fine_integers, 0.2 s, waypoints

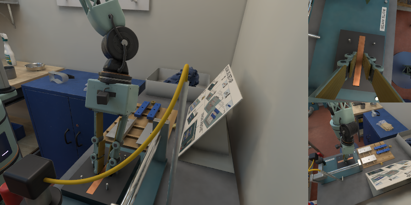R 676 -39 45, 0 -34 -94, -100 -1 0, 25. Camera 899 -373 439, -23 87 -44, 96 28 5
67630,-3940,4487,20369,-20250,3613,2451

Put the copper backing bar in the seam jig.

67556,-3684,6187,20422,-20321,3585,2550
